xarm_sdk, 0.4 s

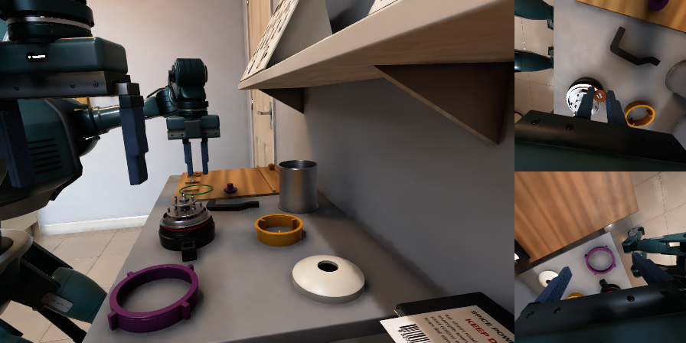R 331 -394 219, 0 0 -100, -98 21 0, 110. L 428 -38 131, -1 -1 -100, 100 -1 -1, 22. Base. Camera 466 -706 286, 14 96 -25, 99 -16 -4
right.set_servo_cartesian([331.0, -394.2, 219.5, 179.9, 0.0, -102.0])
right.set_gripper_position(850)
left.set_servo_cartesian([427.8, -38.2, 131.1, -179.7, 0.4, 89.3])
left.set_gripper_position(173)
base.move(0.0, 0.0, 0.0)

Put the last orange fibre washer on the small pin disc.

right.set_servo_cartesian([331.0, -394.4, 219.2, 179.9, 0.1, -102.0])
left.set_servo_cartesian([402.7, -102.7, 131.0, -180.1, 0.6, 77.5])
left.set_gripper_position(128)
